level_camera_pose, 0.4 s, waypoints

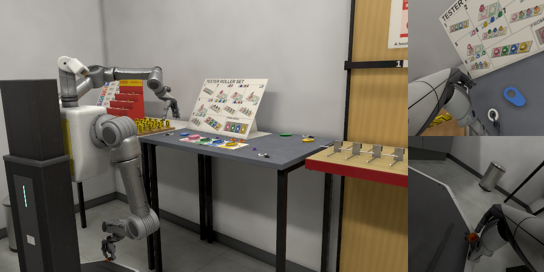R -518 933 1536, -6 99 -8, -76 0 65, 9, tips 17 32 122, 18 69 123, 7 47 80, -11 43 71. L -191 247 1830, 0 100 0, -51 0 -86, 104, tips 9 10 133, 25 -112 135, 7 -113 135, -11 -113 131. Base. Camera 1196, -1 19 98, 100 3 0
R371733634494599492424500565009t500500500i500500500m500500500r500500500 L452562708500600500449500414104t500500500i500500500m500500500r500500500 B500500500

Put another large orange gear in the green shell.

R371733634494599492424500565000t502508500i501493500
